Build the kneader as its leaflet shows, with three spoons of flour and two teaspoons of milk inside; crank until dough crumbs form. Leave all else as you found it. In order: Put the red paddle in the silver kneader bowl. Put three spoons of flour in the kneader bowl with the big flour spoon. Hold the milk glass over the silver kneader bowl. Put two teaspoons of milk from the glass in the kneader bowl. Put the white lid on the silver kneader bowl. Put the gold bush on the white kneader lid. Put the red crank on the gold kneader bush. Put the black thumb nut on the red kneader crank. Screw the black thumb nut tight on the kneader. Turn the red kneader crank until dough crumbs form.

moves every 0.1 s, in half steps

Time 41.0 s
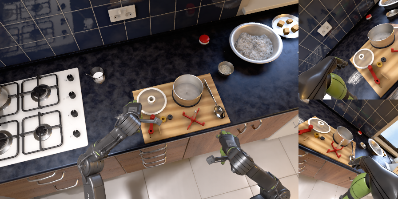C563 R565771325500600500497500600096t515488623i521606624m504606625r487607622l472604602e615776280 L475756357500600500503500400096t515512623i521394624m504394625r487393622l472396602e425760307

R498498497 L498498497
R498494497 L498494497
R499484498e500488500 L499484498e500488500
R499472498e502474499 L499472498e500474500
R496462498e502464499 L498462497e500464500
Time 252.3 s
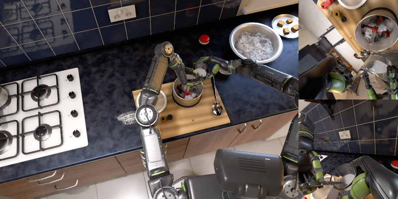C563 R550761419424560475458485590070t516507625i521597627m504587626r487587622l473590608e637710351 L545749404596527502519427566000t515459624i521447625m504446625r488451622l472449609e486730347

Rr500501500
hold
hold
L499500491512500499500
Rr500499500 L498500484523500498500e441498483
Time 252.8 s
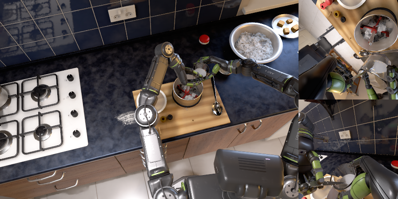C563 R550761419424560475458485590070t516507625i521597627m504587626r487588622l473590608e636710351 L546750403596527503519425564000t515459624i521447625m504446625r488451622l472449609e484731346

L494500482527500496500e435500478
L494500482527500496500e444500476
L496502483529500496500e447508477
Rt502528497r500501500 L497502482530500498500e450508474
L498504484530500498500
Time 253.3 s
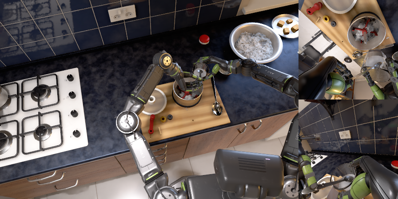C563 R550761419424560475458485590070t516507625i521597627m504587626r487587622l473590608e637710351 L545750400597521510516410541000t515459624i521447625m504446625r488451622l472449609e467731339

L497506485529500496500
L497504485531500495500
Rr500499500 L497506485531500495500t500486495m500504499
L497508485531500495500
L498508487532500497500
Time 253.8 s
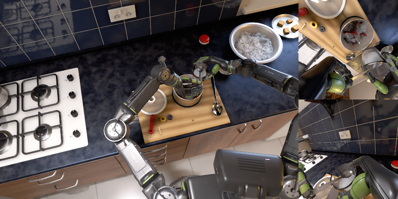C563 R550761419424560475458485590070t516507625i521596627m504587626r487587622l473590608e636710351 L544752396598513515511402514000t514459624i521447625m504446626r488451622l472449609e455735332

L499506488530500498500
Rr500501500 L499506488528500497500
L500502490518500497500
hold
hold
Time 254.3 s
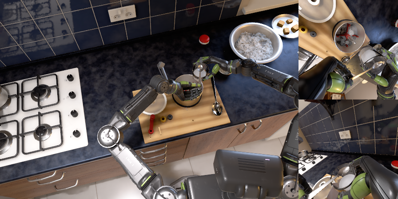C563 R550761419424560475458485590070t516507625i521596627m504587626r487588622l473590608e636710351 L544753394598507517509401494000t514459624i521447625m504446626r488451622l472449609e449738328

Rr500499500
hold
hold
L502498499
Rr500501500 Lt501486494m501505497
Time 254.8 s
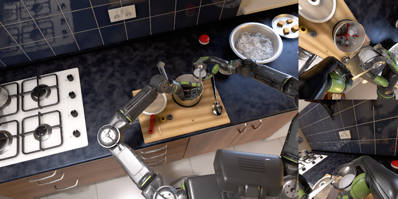C563 R550761419424560475458485590070t516507625i521596627m504587626r487587622l473590608e636710351 L544754395598508517509401494000t514459624i521447625m504446626r488451622l472449609e450738328

hold
hold
hold
Ri499495501r500499500 L496494488503500500500
L494492477
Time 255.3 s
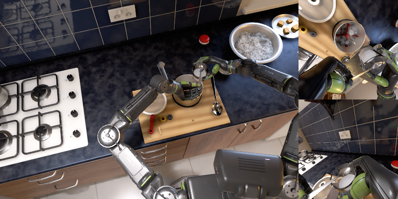C563 R550761419424560475458485590070t516507625i521596627m504587626r487587622l473590608e636710351 L544753394598508517509401494000t515459624i521447625m505446625r488451622l472449609e449738328

L493490470503500500500
L492490469503500500500
Rr500501500 L493492463e483490480
L494496457
L493498456
